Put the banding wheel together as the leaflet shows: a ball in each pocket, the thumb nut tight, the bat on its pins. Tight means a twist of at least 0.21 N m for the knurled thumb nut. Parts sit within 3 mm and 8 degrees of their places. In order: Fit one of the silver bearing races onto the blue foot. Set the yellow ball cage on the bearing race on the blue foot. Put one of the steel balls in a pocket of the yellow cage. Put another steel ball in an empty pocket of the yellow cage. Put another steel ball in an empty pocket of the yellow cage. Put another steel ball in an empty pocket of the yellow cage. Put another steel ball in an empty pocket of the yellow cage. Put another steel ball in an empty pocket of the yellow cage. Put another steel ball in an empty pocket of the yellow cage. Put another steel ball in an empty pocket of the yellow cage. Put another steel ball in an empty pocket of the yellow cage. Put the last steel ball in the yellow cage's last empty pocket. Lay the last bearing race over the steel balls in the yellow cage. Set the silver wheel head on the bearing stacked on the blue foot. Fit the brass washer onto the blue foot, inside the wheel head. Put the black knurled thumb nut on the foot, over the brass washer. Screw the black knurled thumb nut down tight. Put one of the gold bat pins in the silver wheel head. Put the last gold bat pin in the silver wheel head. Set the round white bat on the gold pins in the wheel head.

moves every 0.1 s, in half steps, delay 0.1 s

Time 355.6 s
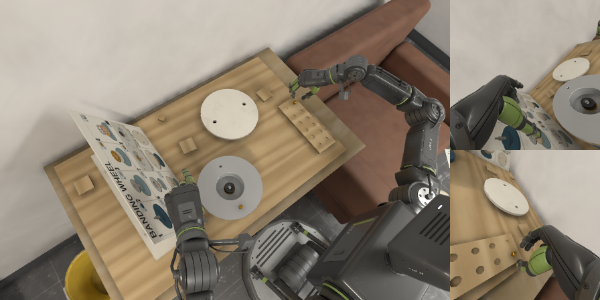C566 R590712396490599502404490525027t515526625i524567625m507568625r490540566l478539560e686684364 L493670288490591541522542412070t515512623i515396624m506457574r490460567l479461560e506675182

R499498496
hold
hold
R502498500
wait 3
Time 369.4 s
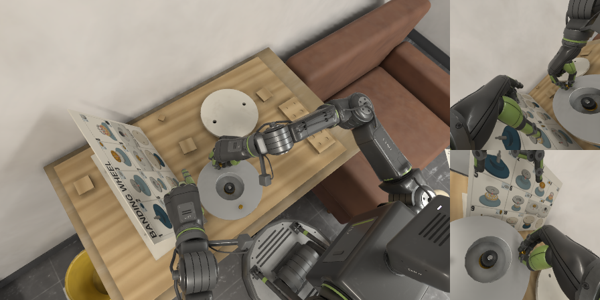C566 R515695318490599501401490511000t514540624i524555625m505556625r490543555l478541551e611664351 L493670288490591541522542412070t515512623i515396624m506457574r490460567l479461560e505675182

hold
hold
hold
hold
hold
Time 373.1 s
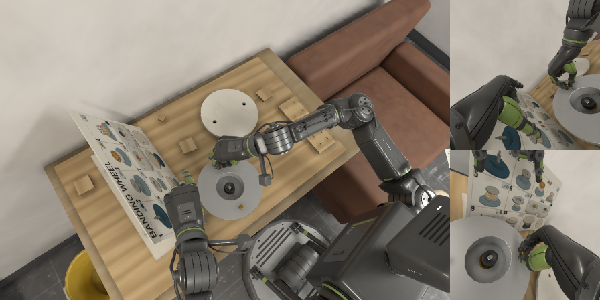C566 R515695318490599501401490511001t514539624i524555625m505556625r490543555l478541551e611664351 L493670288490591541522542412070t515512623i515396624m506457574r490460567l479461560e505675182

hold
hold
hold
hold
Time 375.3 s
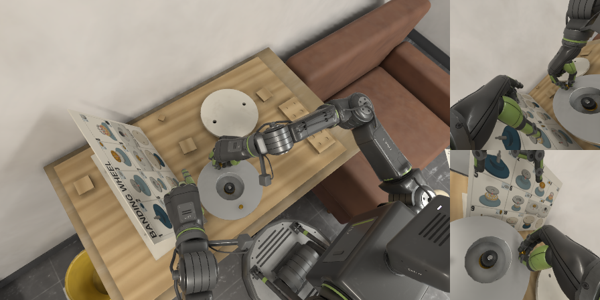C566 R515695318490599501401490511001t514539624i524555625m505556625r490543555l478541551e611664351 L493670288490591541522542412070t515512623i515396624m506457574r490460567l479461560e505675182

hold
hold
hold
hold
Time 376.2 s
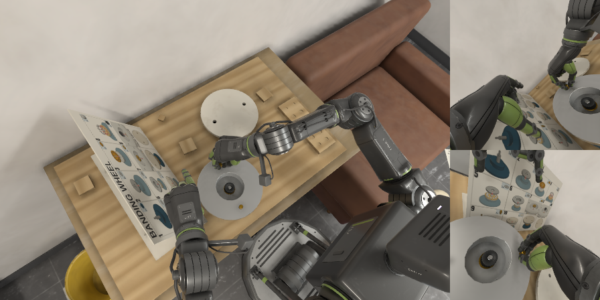C566 R515695318490599501401490511001t514539624i524555625m505556625r490543555l478541551e611664351 L493670288490591541522542412070t515512623i515396624m506457574r490460567l479461560e505675182

hold
hold
hold
hold
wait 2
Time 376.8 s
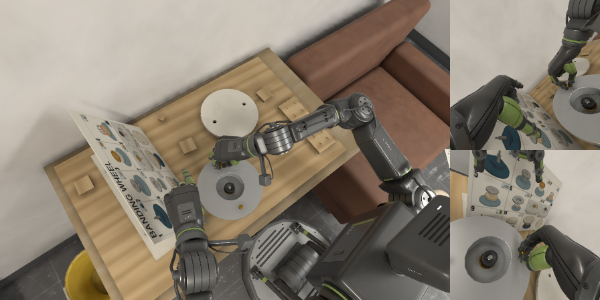C566 R515695318490599501401490511001t514539624i524555625m505556625r490543555l478541551e611664351 L493670288490591541522542412070t515512623i515396624m506457574r490460567l479461560e505675182

hold
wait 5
R512498505
R520498507
R527496508t502511496i499495498
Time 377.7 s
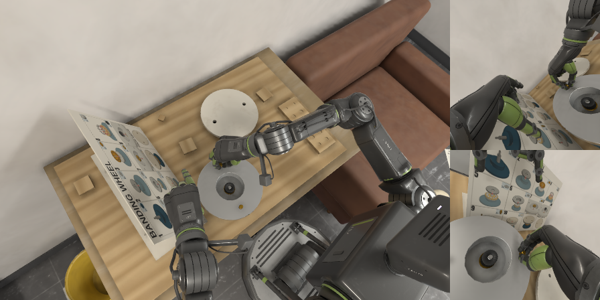C566 R517695319490599501401490511000t515541623i523553624m506555625r490543555l478541551e612665352 L493670288490591541523542412070t515512623i515396624m506457574r490460567l479461560e505675182

R531496507
R536496503
R539496500
R540496496
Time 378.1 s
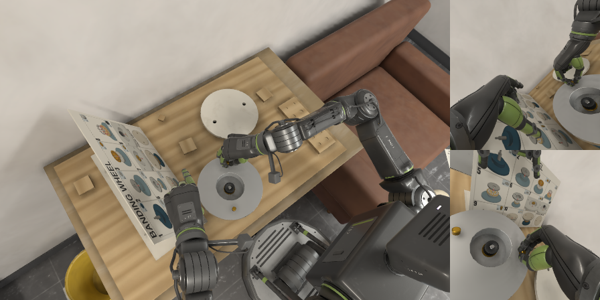C566 R523695319490599501401489511000t516541623i525555625m505555625r490543555l478541551e618665356 L493670288490591541522542412070t515512623i515396624m506457574r490460567l479461560e505675182

R541498491
R540498486
R537496482
R530496482
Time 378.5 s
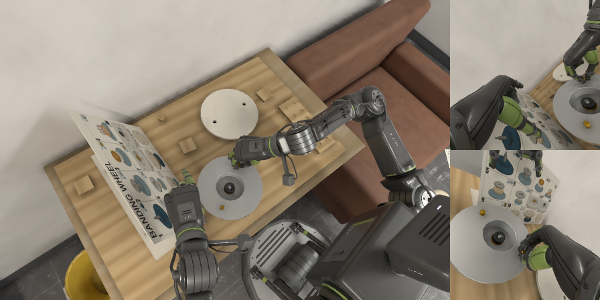C566 R532695317490599501401489511000t517541623i525556625m505555625r490543555l478541551e623664358 L493670288490591541522542412070t515512623i515396624m506457574r490460567l479461560e505675182

R526496481e511488501
R522498480
R516498483
hold
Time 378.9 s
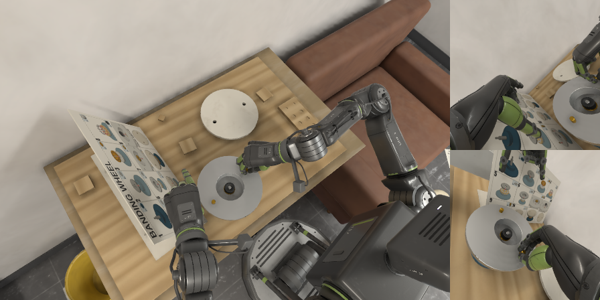C566 R537695313490599501401490511000t517541623i525556625m505555625r490543555l478541551e624662358 L493670288490591541522542412070t515512623i515396624m506457574r490460567l479461560e506675182

R503498497
R502498500
hold
hold
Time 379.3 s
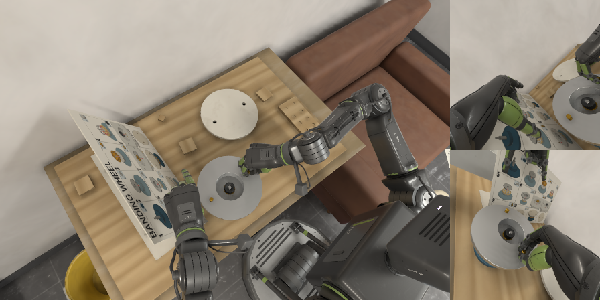C566 R537695312490599501401490511000t517541623i525556625m505555625r490543555l478541551e624662358 L493670288490591541522542412070t515512623i515396624m506457574r490460567l479461560e506675182

hold
hold
Rt500507497i498496498m500497498r500500501l500500501
R502496500t499499500i499502500m501503500r500499504l500500503
Rt498490501i500507500m501509500r500499506l501498507
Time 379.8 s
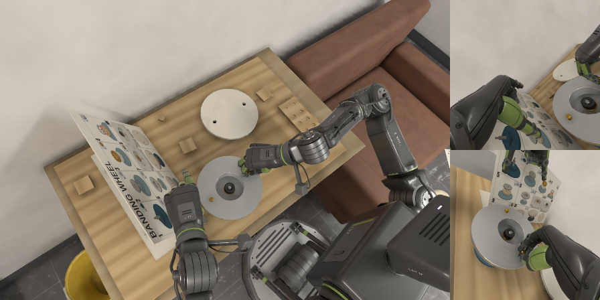C566 R537695312490599501401490511001t517541623i525557625m505556625r490543557l478541552e624662358 L493670288490591541522542412070t515512623i515396624m506457574r490460567l479461560e506675182

Rt498488501i500508500m501510501r500498505l500498505
Rt499488501i500507500m501509501r500499503
Rt500495500i499504500m500503500r500500502l500500502
Ri499501500r500500502
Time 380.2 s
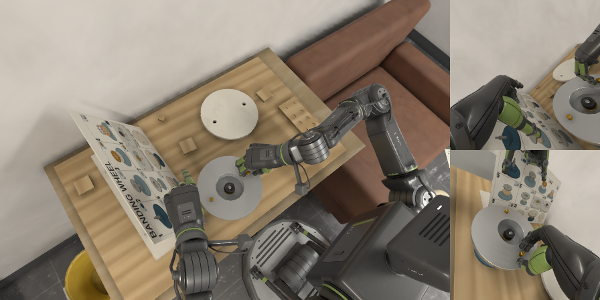C566 R537694312490599501401490511023t515528624i524566625m506566625r490541562l478539557e624662358 L493670288490591541523542412070t515512623i515396624m506457574r490460567l479461560e506675182

Rr500500502
Rr500500502l500500501
Rr500500502
R504494501
R504488501r500499501l501500501
R502480500
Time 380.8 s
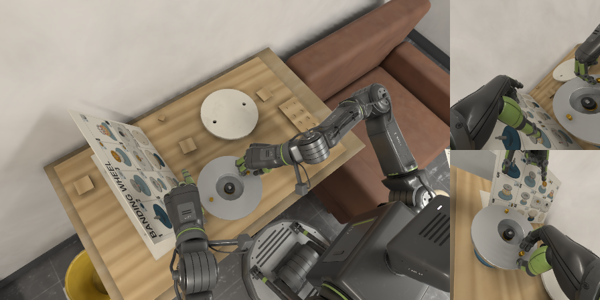C566 R537694312490599501401490511022t515528624i524565625m506566625r490541565l478539559e624662358 L493670288490591541522542412070t515512623i515396624m506457574r490460567l479461560e505675182

R502474500
R504468501
R503464505t500498500i500502500m500502500
R507480533496508501500t500486500i500514500m500514500
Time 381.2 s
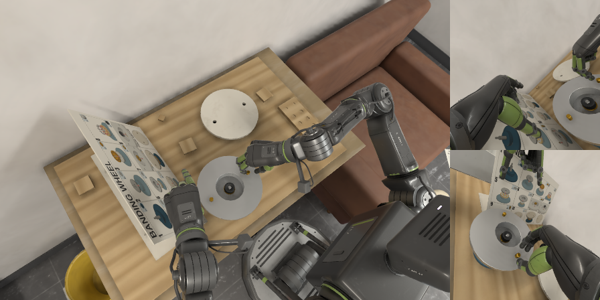C566 R537688313490599501401490511022t515528624i524565625m506566625r490540566l479539560e624659357 L493670288490591541522542412070t515512623i515396624m506457574r490460567l479461560e505675182

R513504575489522505500t500474501i500525501m500522501
R518524609485530506500t500470501i500533500m500529501
R519534623483534504500t500473498i500524499m500528500e562538533
R518536625483536504500e558536526
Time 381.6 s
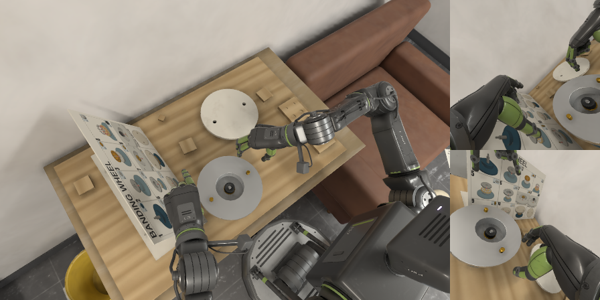C566 R539690330487599495405489529081t515499626i524597627m506593626r490540566l479539560e636666364 L493670288490591541522542412070t515512623i515396624m506457574r490460567l479461560e505675182

R517536624483538506500t500492498i500505498e555538523
R519536623483538506500e550538518
R520536627483538504500e543534514
R520538625483536504500e534532510
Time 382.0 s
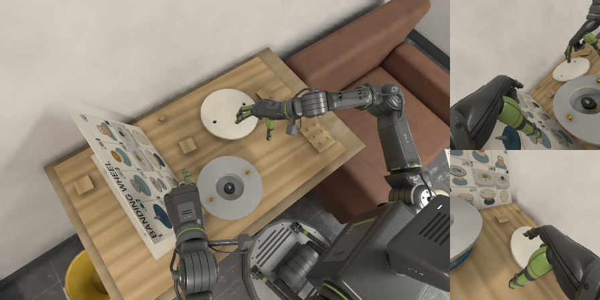C566 R543699358480597486418491556096t515487623i524605624m506606625r490540566l479539560e647674368 L493670288490591541522542412070t515512623i515396624m506457574r490460567l479461560e506675182

R520536625483536506500e529528507
R520536619485536506500
R518532609485534506500
R514524587489528505500
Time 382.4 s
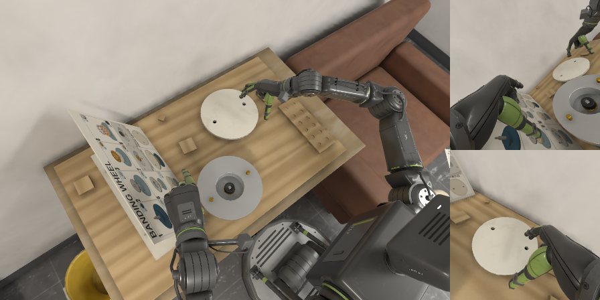C566 R546707385471594480436497577096t515488623i524605624m506606625r490540566l479539560e651680369 L493670288490591541522542412070t515512623i515396624m506457574r490460567l479461560e506676182

R511516557493518504500
R505506528496508501500
R502500508
hold
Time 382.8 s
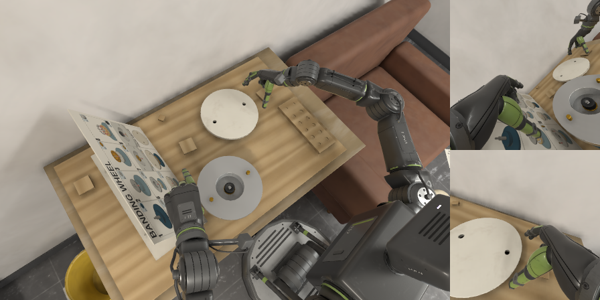C566 R548710396467592478446501584096t515488623i524605624m506606625r490540566l479539560e651682369 L493670288490591541522542412070t515512623i515396624m506457574r490460567l479461560e506676182

hold
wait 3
R501498498
hold
hold
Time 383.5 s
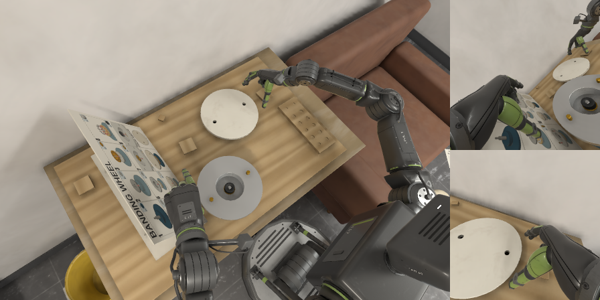C566 R548710395467592478446500584096t515488623i524605624m506606625r490540566l479539560e651682369 L493670288490591541522542412070t515512623i515396624m506457574r490460567l479461560e506676182

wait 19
Re502492500 Le501494496
Re502488500 Le502490493
R502498500e502488501 L502500500e502488493
Re502490501 Le502488493
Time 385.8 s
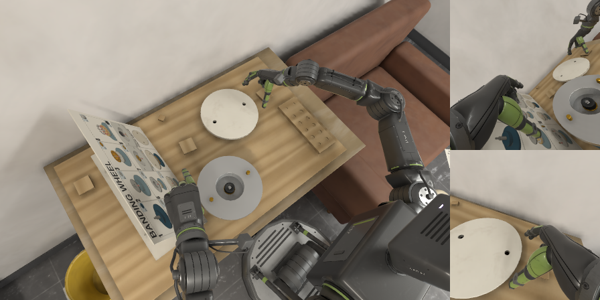C566 R548710395468592478445500584096t515488623i524605624m506606625r490540566l479539560e651680369 L493670288490591541523542412070t515512623i515396624m506457574r490460567l479461560e506674181

Re502486501 Le502484491
R502502500e502486501 Le504482491
Re502482501 Le503478489
Re502482501 Le503478489
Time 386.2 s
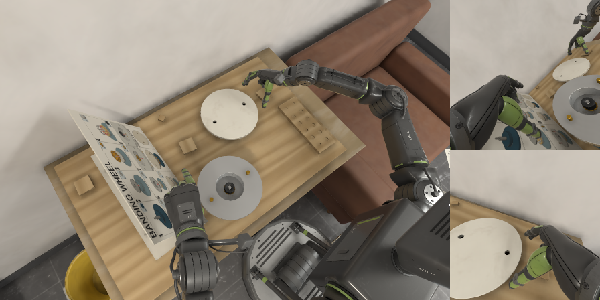C566 R548711395468592478445500584096t515488623i524605624m506606625r490540566l479539560e652676369 L493671288490591541522542412070t515512623i515396624m506457574r490460567l479461560e507670179

Re502478501 L502498500e505474488
Re502480500 Le505476488
Re500482500 Le504476491
Re500476500 Le504470491
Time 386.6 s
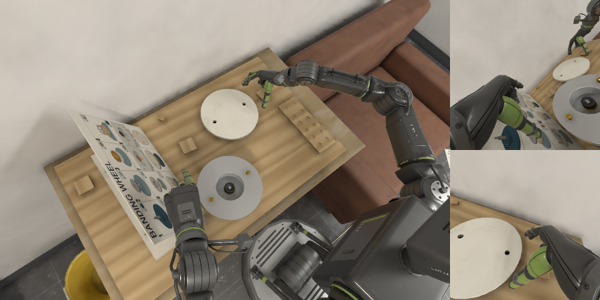C566 R548711395468592478445500584096t515488623i524605624m506606625r490540566l479539560e652672370 L493670288490591541522542412070t515512623i515396624m506457574r490460567l479461560e508664176

Re500474500 Le505466488
Re500474500 L502500500e506466490
Re500480498 Le504470493
R502498500e498480499 Le502470493
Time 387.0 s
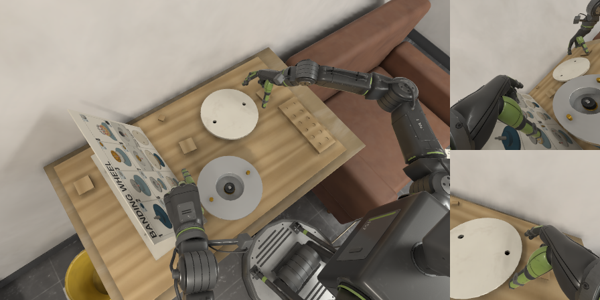C566 R548711395468592478445501584096t515488623i524605624m506606625r490540566l479539560e653666369 L493671288490591541522542412070t515512623i515396624m506457574r490460567l479461560e509657174

R500496500e498474499 L502498500e504466493
Re498476499 Le503468495
Re498480499 Le503470495
Re498482499 Le501472498
